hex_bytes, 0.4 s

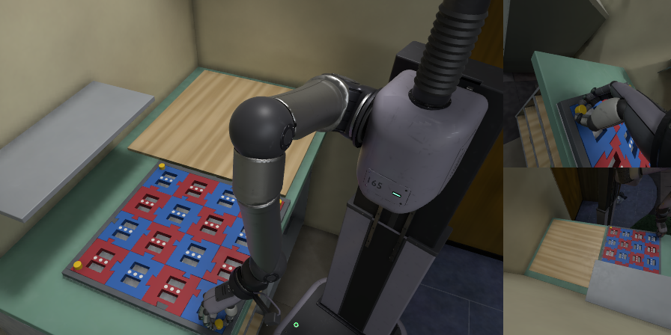R -65 802 373, -2 100 -5, -99 -2 -13, 12, tips 13 27 104, 20 52 105, 6 51 105, -9 35 51. Base. Camera 1655, 0 69 73, 100 0 0

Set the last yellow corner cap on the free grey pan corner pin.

8047FE801800800800C3D7FB7AD80880884380080084380C800800800800800800
